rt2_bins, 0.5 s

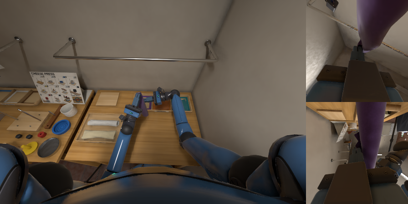R 573 45 217, 0 96 -26, -98 -6 -20, 2. L 497 73 367, 68 -35 65, 41 91 6, 2. Base. Camera 104 -2 832, 59 -2 -80, -3 -100 0

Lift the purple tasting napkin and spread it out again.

0 128 124 130 123 104 139 255 112 122 121 177 94 131 255 128 128 128
